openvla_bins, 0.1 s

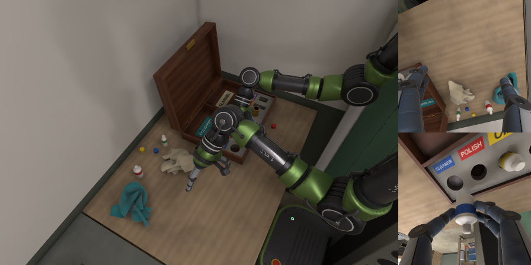R 178 20 1085, 21 80 56, 77 -49 41, 30, tips 0 -23 145, 12 24 146, -12 24 146. L 28 136 886, 4 61 79, -81 48 -34, 126, tips 0 75 145, 12 -74 147, -12 -74 147. Base. Camera 983, -3 -61 -79

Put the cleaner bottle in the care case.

124 128 129 122 136 127 30 128 128 128 128 128 128 128 128 128 128 128 128 128 128 128 255 128 128 128 128 128 128 128 128 128 128 128 128
